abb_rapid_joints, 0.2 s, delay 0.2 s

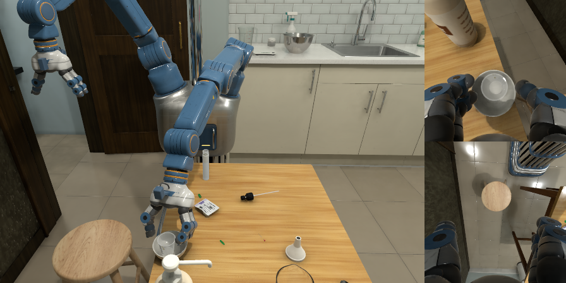R joints 3 16 -21 92 -14 66 -107, 432 -394 305, 0 0 -100, 0 100 0, 115, tips 0 -72 116, 15 70 117, -15 70 117. L joints -14 90 -10 29 -18 28 99, 772 -19 66, 61 -13 -78, -24 -97 -3, 58, tips 0 41 116, 15 -39 117, -15 -40 117. Torso joints 148. Camera 1264 104 579, -88 -2 -48, -3 100 0
T_ROB_R: MoveAbsJ [2.6,15.8,-20.7,92.2,-14.3,66.0,-107.2], vmax, fine, tool0;
T_ROB_R: g_MoveTo 114.6;
T_ROB_R: Set_thumb [0.0,-71.6,115.8];
T_ROB_R: Set_index [15.2,70.4,117.4];
T_ROB_R: Set_middle [-15.3,70.4,117.4];
T_ROB_L: MoveAbsJ [-14.0,89.6,-10.4,28.7,-17.6,28.4,98.7], vmax, fine, tool0;
T_ROB_L: g_MoveTo 58.0;
T_ROB_L: Set_thumb [0.0,41.1,116.1];
T_ROB_L: Set_index [15.1,-39.4,117.4];
T_ROB_L: Set_middle [-15.2,-39.6,117.5];
Set_torso [147.5];

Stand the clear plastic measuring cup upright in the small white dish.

T_ROB_L: MoveAbsJ [-15.1,85.8,-10.8,33.1,-17.5,28.1,99.3], vmax, fine, tool0;
T_ROB_L: g_MoveTo 72.2;
T_ROB_L: Set_thumb [0.0,47.6,116.1];
T_ROB_L: Set_index [15.1,-46.0,117.4];
T_ROB_L: Set_middle [-15.2,-45.9,117.5];
